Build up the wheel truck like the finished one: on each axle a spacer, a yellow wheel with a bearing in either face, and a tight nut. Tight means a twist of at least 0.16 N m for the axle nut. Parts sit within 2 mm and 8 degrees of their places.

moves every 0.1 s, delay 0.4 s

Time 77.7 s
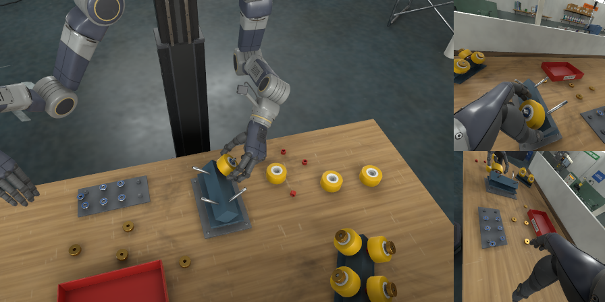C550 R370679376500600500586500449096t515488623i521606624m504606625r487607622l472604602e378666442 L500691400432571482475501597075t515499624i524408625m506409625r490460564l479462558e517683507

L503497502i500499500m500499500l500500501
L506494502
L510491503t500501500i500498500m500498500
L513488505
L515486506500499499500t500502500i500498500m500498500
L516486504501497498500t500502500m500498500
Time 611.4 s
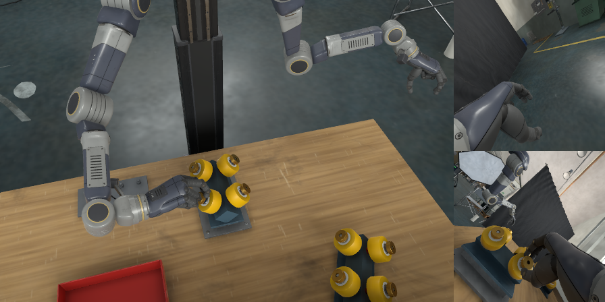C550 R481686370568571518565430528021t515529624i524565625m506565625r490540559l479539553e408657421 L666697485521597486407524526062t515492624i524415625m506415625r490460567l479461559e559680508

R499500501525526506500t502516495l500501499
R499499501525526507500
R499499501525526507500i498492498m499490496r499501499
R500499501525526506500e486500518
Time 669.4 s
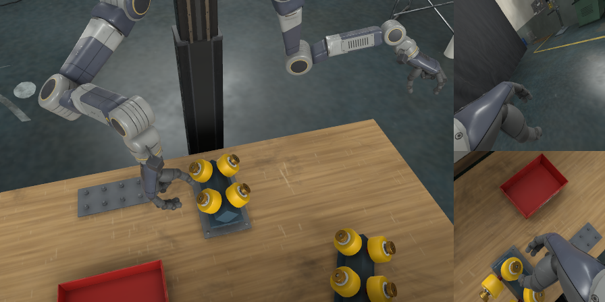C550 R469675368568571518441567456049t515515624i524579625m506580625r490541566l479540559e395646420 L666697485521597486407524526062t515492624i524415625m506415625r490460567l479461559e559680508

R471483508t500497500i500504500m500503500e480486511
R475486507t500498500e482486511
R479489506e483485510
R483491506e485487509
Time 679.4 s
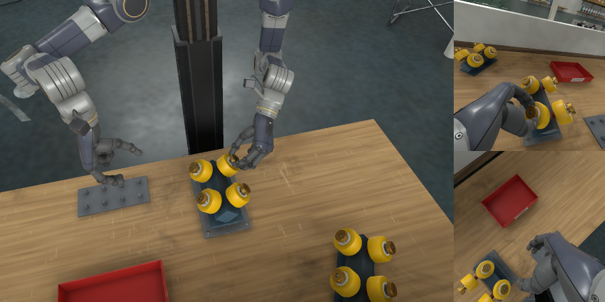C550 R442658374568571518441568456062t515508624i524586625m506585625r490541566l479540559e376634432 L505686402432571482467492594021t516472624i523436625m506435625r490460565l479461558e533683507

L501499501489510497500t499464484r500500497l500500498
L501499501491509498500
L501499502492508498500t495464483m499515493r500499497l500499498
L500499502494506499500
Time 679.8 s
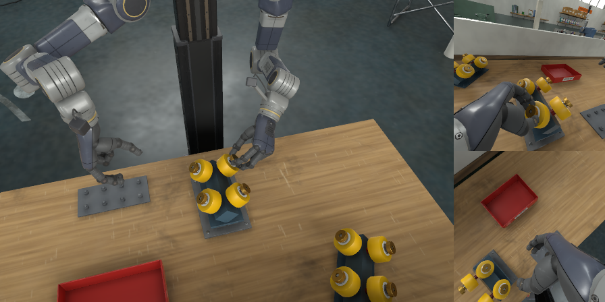C550 R442658374568571518441568456062t515508624i524586625m506585625r490541566l479540559e376634432 L505686402432571482479505598019t519470624i525436625m506436624r491460562l479460556e530683509

Lt492465483l500499498
Lt491465483i496520492r499499499
L501499501
hold
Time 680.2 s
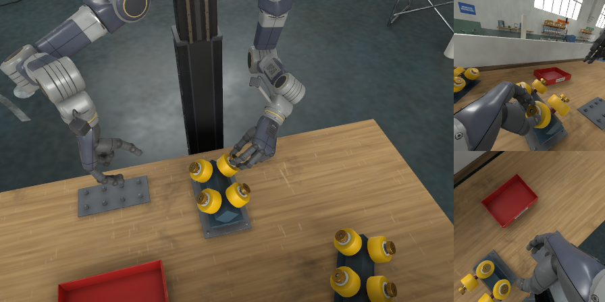C550 R442658374568571518441568456062t515508624i524586625m506585625r490541566l479540559e376634432 L505687402432571481493519598018t524470624i525436625m506438624r491460559l479460553e529683509

Lt490465483r500499499
hold
Lt495482494i498511497m501508497
Lt501500500i500500501m500501500r500501500
Lt500501500i500498500m500499500
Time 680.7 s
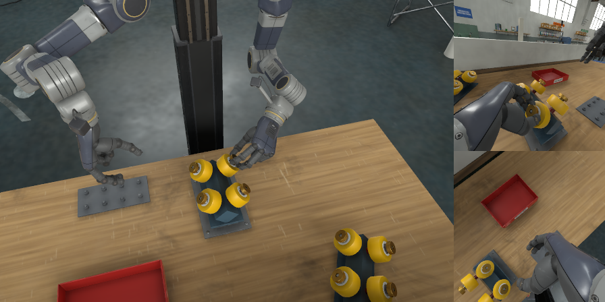C550 R442658374568571518441568456062t515508624i524586625m506585625r490541566l479540559e376634432 L505687402432571482495521598018t523469624i525436625m504438624r490458557l479459552e529683509

Lt500502500i500497500m500497500
Lt499503499i500497499m500496499
Lt497508500i500493500m500491500r500501502l500501501
Lt494513500i499490500m501486500r500501503l501503503
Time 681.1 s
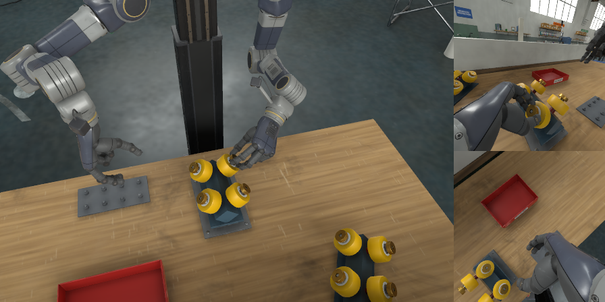C550 R442658374568571518441568456062t515508624i524586625m506585625r490541566l479540559e376634432 L505686402432571481495521598021t524472624i525434626m504437625r490459556l479459551e529683509

Lt493510501m501490501r500499505l500502505
Lm502495501r500500506
Lt497501500i499498500l500501503
Lt498500500r500501504l500500502
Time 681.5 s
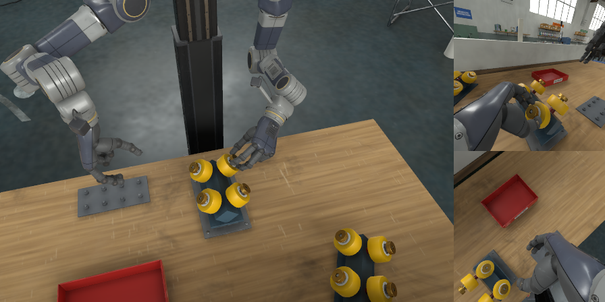C550 R442658374568571518441568456062t515508624i524586625m506585625r490541566l479540559e376634432 L505686402432571481495521598032t522476624i525429625m504430624r490460557l478459552e529683509

hold
Ll501500502
hold
Ll500500502
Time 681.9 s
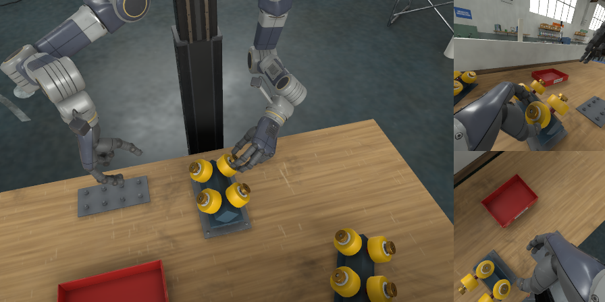C550 R442658374568571518441568456062t515508624i524586625m506585625r490541566l479540559e376634432 L505686402432571481495521598047t515484624i524422625m506423626r490460565l479462558e529683509

hold
Lr500500501
L502498502
L505495503
L509491503m500499500
L512487504
L516484505t500501500i500498500m500498500
L521482505
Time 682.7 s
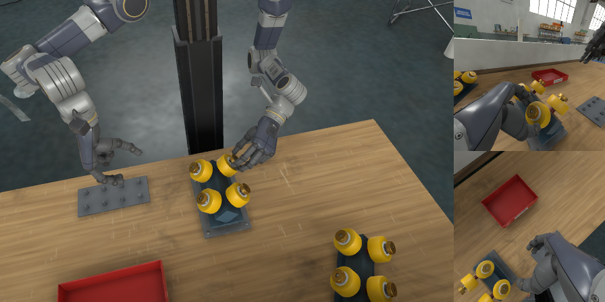C550 R442658374568571518441568456062t515508624i524586625m506585625r490541566l479540559e376634432 L506686402432571482495521598047t515484624i524422625m506423626r490460566l478461560e529683509

L526481504t500503500i500497500m500497500
L530481504
L535481502t500504500i500497500m500497500
L540480500e533500482
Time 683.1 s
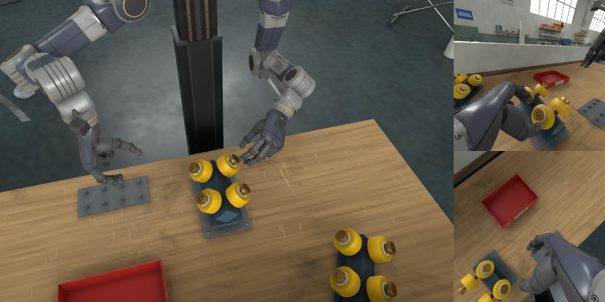C550 R442658374568571518441568456062t515508624i524586625m506585625r490541566l479540559e376634432 L513679404432571481495521598049t515485624i524421625m506421626r490460566l478461560e531683506

L542481498t500504500i500497500m500497500
L541485498
L535486498t500503500i500497500m500497500
L529488497
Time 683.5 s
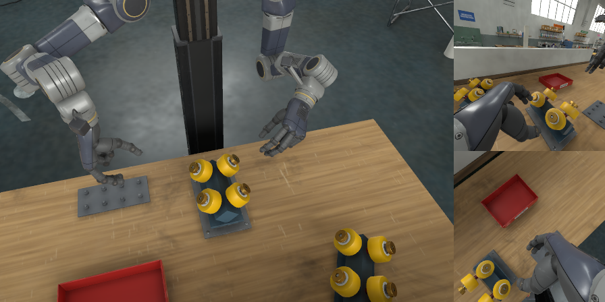C550 R442658374568571518441568456062t515508624i524586625m506585625r490541566l479540559e376634432 L526671404432571481495522598055t515488624i524418625m506418626r490460566l478461560e537684501

L524490498t500501500
L521492499
L517494500
L512496500
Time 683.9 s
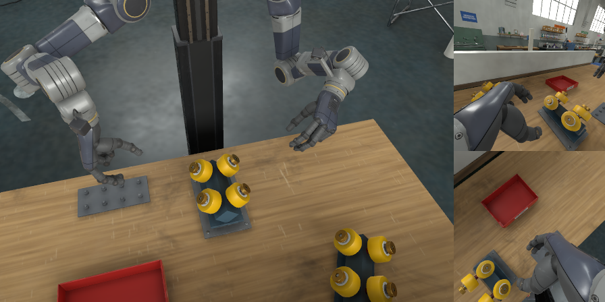C550 R443658374568571518441568456062t515508624i524586625m506585625r490541566l479540559e376634432 L544664402432571481495521598062t515492624i524415625m507415625r490460566l478461560e554681493

L507498501
L503499501
hold
hold
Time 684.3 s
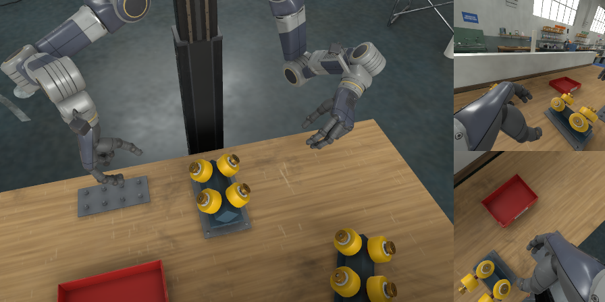C550 R443658374568571518441568456062t515508624i524586625m506585625r490541566l479540559e376634432 L551662402432571482495521598063t515492624i524415625m507415625r490460566l478461560e560679491

hold
hold
hold
L499500501
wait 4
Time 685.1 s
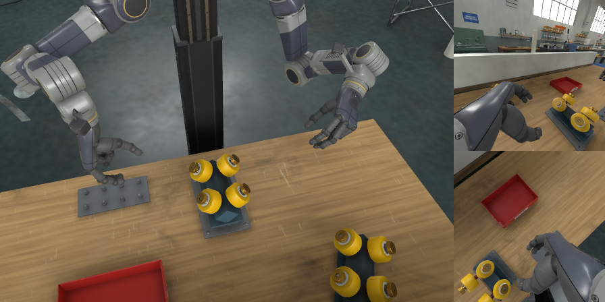C550 R442658374568571518441568456062t515508624i524586625m506585625r490541566l479540559e376634432 L552662402432571481495521598063t515492624i524415625m507415625r490460566l478461560e560679491

hold
hold
hold
hold
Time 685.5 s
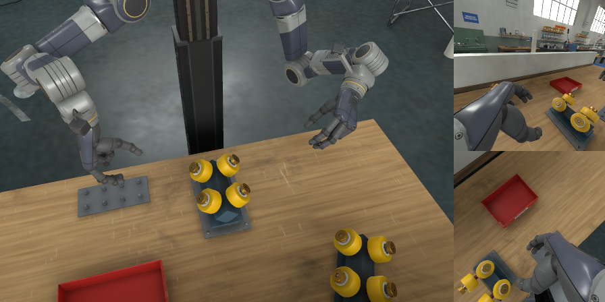C550 R442658374568571518441568456062t515508624i524586625m506585625r490541566l479540559e376634432 L552662401432571481495521598063t515492624i524415625m507415625r490460566l478461560e560679491

hold
hold
hold
hold
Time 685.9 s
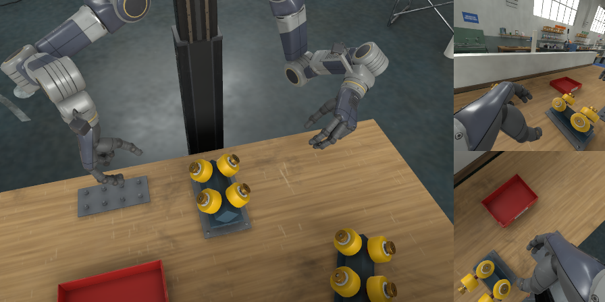C550 R442658374568571518441568456062t515508624i524586625m506585625r490541566l479540559e376634432 L552662401432571481495521598063t515492624i524415625m507415625r490460566l478461560e560679491

done
